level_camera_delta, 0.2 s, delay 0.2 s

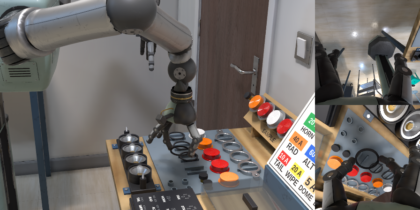R 68 559 1079, 0 100 0, -79 0 61, 54, tips 0 -38 145, 23 94 136, 0 34 147, -23 94 136. L -28 452 1605, 0 100 0, 11 0 -99, 126, tips 0 76 145, 23 -100 131, 0 -74 147, -23 -100 131. Base. Camera 646, 0 37 93, 100 -1 0

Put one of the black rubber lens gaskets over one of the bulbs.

R410501469500500501485t500504499i500500500m500496499r500500500 L500500500t500500500i500497497r500497497 B500500500
